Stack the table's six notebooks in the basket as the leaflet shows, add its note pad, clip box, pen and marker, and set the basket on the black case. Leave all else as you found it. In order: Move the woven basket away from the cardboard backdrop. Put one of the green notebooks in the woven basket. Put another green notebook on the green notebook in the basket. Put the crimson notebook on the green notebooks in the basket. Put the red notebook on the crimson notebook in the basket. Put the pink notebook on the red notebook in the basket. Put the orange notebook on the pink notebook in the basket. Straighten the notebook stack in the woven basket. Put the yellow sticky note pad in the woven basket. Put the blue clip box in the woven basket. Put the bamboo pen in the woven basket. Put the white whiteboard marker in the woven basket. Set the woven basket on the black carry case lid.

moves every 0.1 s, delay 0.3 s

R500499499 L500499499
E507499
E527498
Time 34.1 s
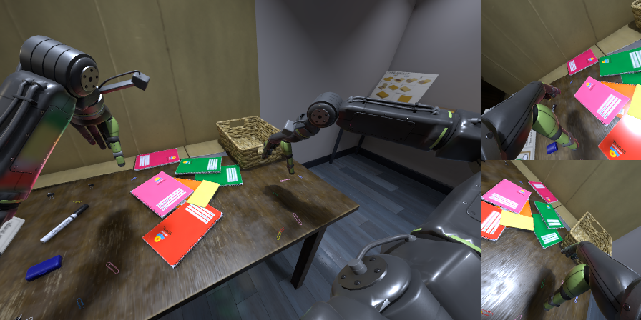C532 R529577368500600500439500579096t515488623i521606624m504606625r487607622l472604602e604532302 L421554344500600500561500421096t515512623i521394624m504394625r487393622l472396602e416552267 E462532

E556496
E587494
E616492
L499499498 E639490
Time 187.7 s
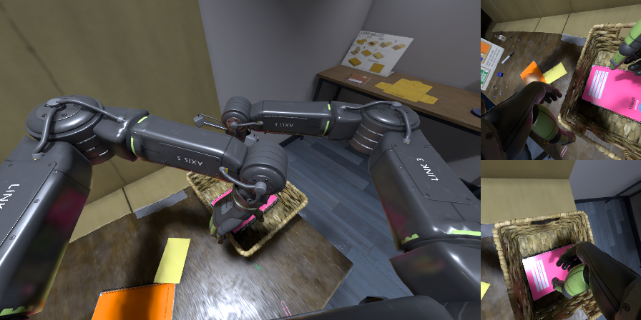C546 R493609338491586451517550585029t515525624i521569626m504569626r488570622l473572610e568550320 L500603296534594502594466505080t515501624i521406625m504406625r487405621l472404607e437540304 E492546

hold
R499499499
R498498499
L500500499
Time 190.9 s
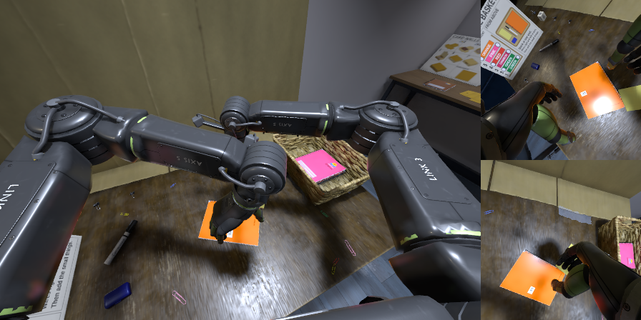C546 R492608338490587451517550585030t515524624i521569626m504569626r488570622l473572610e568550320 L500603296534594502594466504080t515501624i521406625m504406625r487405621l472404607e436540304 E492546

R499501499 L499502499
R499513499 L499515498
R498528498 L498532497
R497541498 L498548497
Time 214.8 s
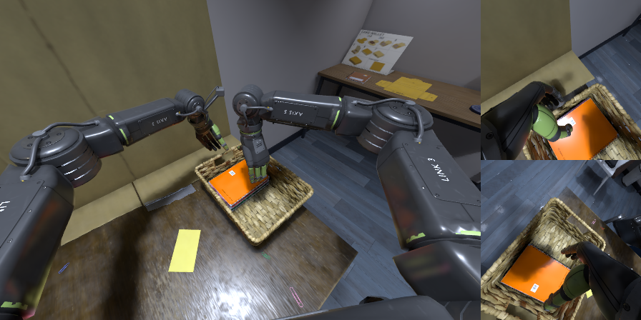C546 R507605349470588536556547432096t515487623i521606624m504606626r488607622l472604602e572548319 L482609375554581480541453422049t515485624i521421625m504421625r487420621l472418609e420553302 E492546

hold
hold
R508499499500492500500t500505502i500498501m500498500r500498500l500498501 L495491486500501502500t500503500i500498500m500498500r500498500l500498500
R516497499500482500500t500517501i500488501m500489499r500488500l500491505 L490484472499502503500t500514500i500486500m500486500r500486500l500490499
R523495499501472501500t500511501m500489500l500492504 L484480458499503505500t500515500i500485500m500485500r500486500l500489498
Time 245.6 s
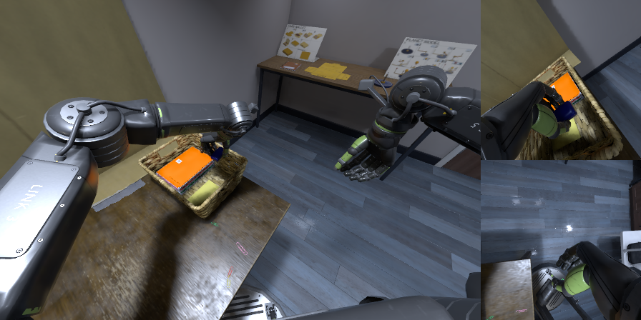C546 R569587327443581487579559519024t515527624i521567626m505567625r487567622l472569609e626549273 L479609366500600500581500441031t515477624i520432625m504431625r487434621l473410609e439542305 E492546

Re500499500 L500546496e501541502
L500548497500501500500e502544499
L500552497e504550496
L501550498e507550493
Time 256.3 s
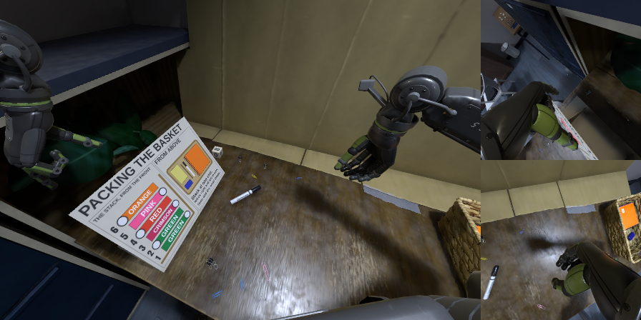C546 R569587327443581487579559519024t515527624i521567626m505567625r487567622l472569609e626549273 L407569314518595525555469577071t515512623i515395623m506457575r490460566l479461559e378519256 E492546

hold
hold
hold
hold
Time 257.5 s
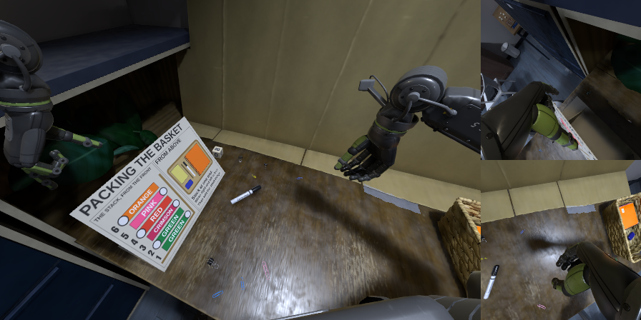C546 R569587328443581487579559519024t515527624i521567626m505567625r487567622l472569609e626549273 L407569314518595526555469577071t515512623i515395623m506457575r490460566l479461559e379519256 E492546

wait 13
L498504503504510500500t500489501i500517500
L495510508509520500500i500518497
L494514509511526500500t500488501i500516493
L493515510512529499500t500491496i501513484
L493515512513530497500t500489490i501511487
L493515513512530496500t501487483i501510492
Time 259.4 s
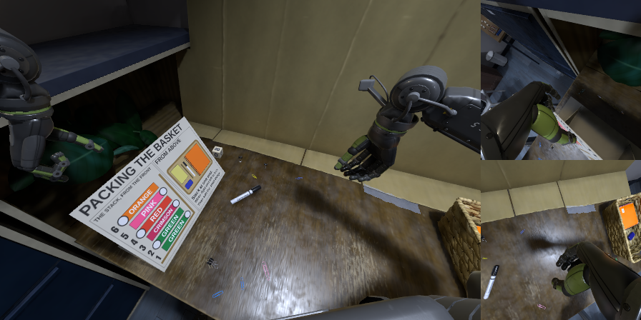C546 R569587327443581487579559519024t515527624i521567626m505567625r487567622l472569609e626549273 L405574318526592530575461553048t515499624i515415619m506457575r490460566l479461559e375523253 E492546

L493516513511530495500t501490486i501508498e488520479
L493517513511531494500t501489491e490520479
L494522514510531494500t499498499i500502499m500500499
L495528514509530496500t500493498i501508497m500500497r500500498l500499498
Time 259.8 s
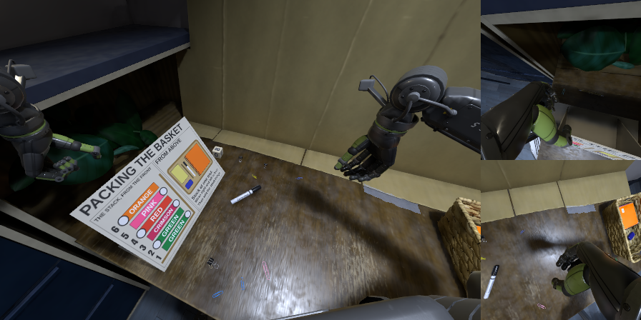C546 R569587328443581487579559519024t515527624i521567626m505567625r487567622l472569609e626549273 L404580323543585530586451514028t516485609i516427608m506457575r490460566l479461559e370532245 E492546

L497535514508527500500t501497499i500501500m500500499r500500499l500499500
L500540515508523504500t501496499i500499501m500500501l500500501
L501542514508519506500t501500500i500498501r500500501
L501542513508516506500t500499500i500498500e501506510
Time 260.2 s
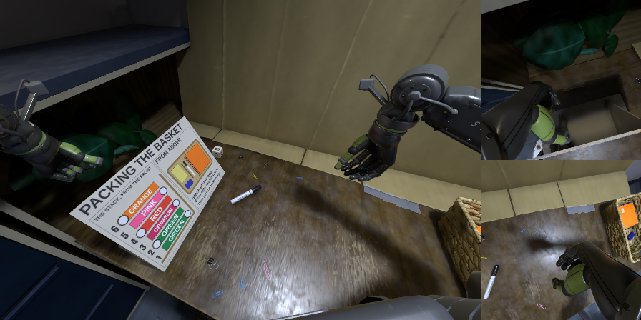C546 R569587328443581487579559519024t515527624i521567626m505567625r487567622l472569609e626549273 L402591329559579518580448470017t516478606i518434606m506457573r490460565l478461558e367540241 E492546

L500542513508515506500t500499500
L500543512508515505500
L500544511508515505500e501518511
L500542510509514504500
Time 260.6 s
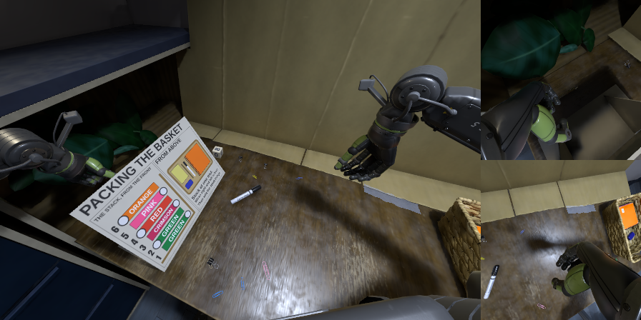C546 R569587328443581487579559519024t515527624i521567626m505567625r487567622l472569609e626549273 L402610335555583511572459444018t517476606i517431607m506457574r490460566l478461560e368544245 E492546

L500542511509514503500
L500542512509514504500
L497539514510511509500
L495533514510506513500
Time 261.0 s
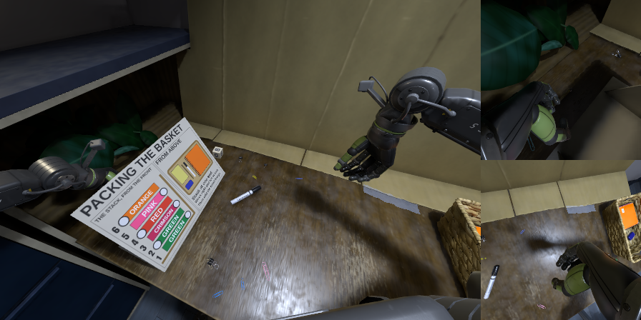C546 R569588328443581487579559519024t515527624i521567626m505567625r487567622l472569609e626549273 L402629340552585509559471425017t517476606i517430607m506457574r490460566l478461560e369551250 E492546

L493518512508500516500
L492505509507496517500
L495498506505496511500
L498498502
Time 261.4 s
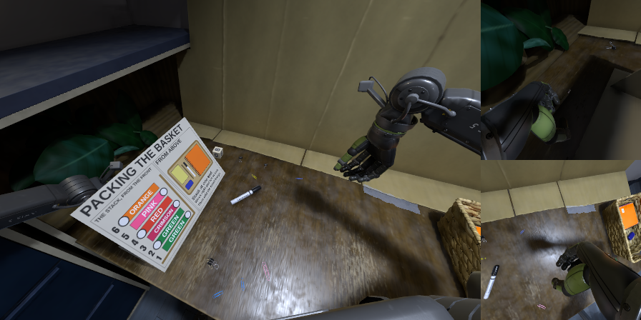C546 R569588327443581487579559519024t515527624i521567626m505567625r487567622l472569609e626549273 L399643346535592516555494416017t517476606i517430607m506457574r490460566l478461560e371558256 E492546

L499499500500499501500
hold
hold
hold
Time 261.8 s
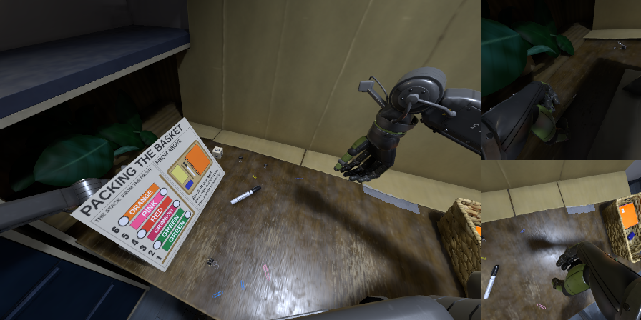C546 R569588327443581487579559519024t515527624i521567626m505567625r487567622l472569609e626549273 L398643348528594519557500418017t517476606i517430607m506457574r490460566l478461560e371560257 E492546

hold
L501498499
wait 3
L495511501
L490522503501499500500
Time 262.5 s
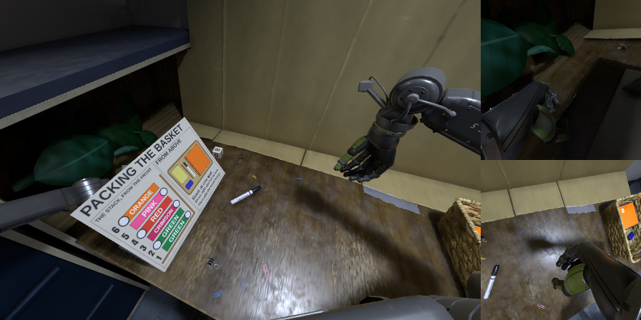C546 R569588327443581487579559519024t515527624i521567626m505567625r487567622l472569609e626549273 L398643348528594519557500418017t517476606i517430607m506457574r490460566l478461560e371560257 E492546

L492526503
L497521502
L500512500500500500500
L501503500
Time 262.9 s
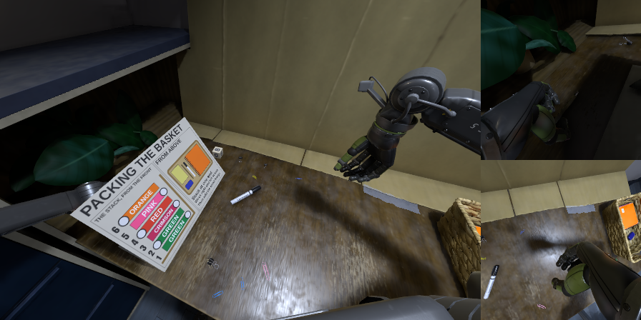C546 R569588328443581487579559519024t515527624i521567626m505567625r487567622l472569609e626549273 L395651349528594520558500418017t517476606i517430607m506457574r490460566l478461560e373564259 E492546

hold
hold
Lt501495500i500505500
hold
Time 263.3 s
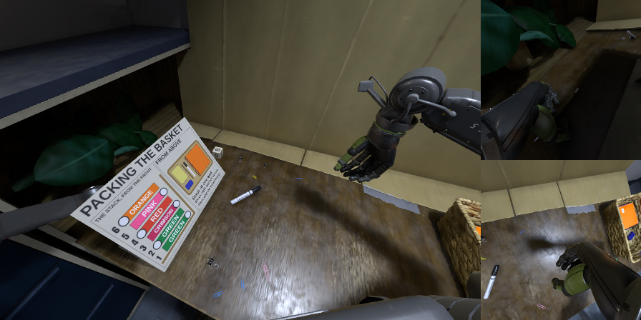C546 R569588327443581487579559519024t515527624i521567626m505567625r487567622l472569609e626549273 L395654349528594520558500418017t517476606i517430607m506457574r490460566l478461560e374566260 E492546

hold
Li501505500
hold
Lt500498500i501505500
Lt500497500i500505500
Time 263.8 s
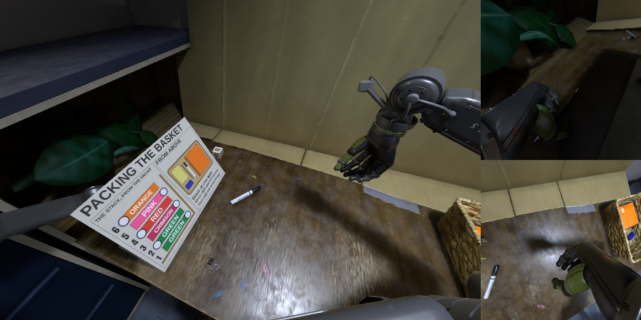C546 R569588327443581487579559519024t515527624i521567626m505567625r487567622l472569609e626549273 L395654349528594520558500418011t518471606i517435607m506457574r490460566l478461560e374566260 E492546

Li500505500
Lt499497500i500505500
Lt500499500i500501500
L500500499t500499499i500502499m500500499r500500499l501500499
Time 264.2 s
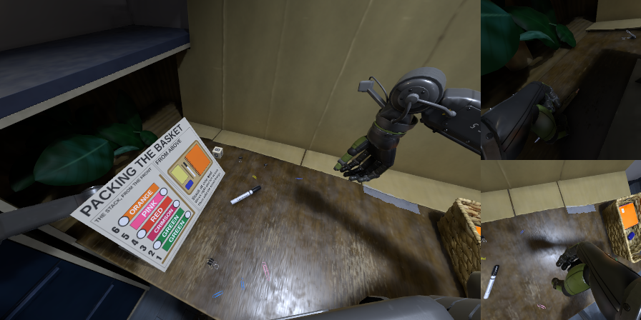C546 R569588327443581487579559519024t515527624i521567626m505567625r487567622l472569609e626549273 L395654349528594520558500418005t518469606i518441608m506457574r490460566l478461560e374566260 E492546

Lt501497498i501504497m500500497r500500497l501500497
Lt500495498i501505497
Lt500496498m500500497r500500497l501500497
L500500499t500495498i501505498m500500497r500500497l501499497
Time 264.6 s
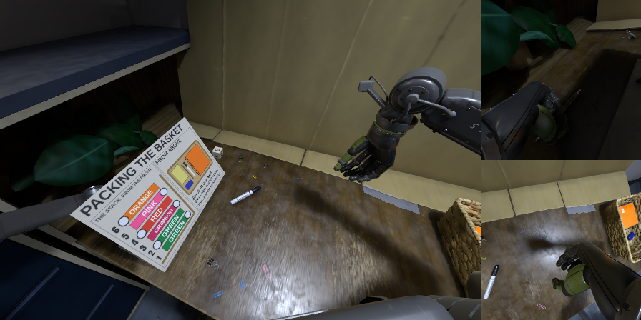C546 R569588327443581487579559519024t515527624i521567626m505567625r487567622l472569609e626549273 L395654349528594520558500418002t518467606i519443607m506457573r490460565l479461559e374566260 E492546

Lm500500497
L500500500m500500497r500500497l500500498
L500501500t500496499i501505499m500500497r500500497l500500498
Lm500500497l500500498
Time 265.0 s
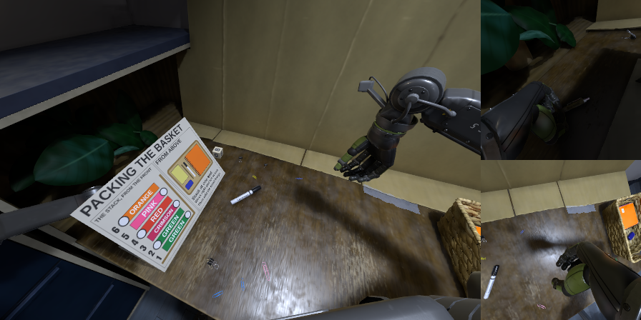C546 R569588327443581487579559519024t515527624i521567626m505567625r487567622l472569609e626549273 L395654349528594520558500418000t518465605i519445606m506457570r490460562l479460555e374566260 E492546

L501500499m500500497r500499497l500499498
hold
Lt500495498i500505497m500499498l500499499
hold
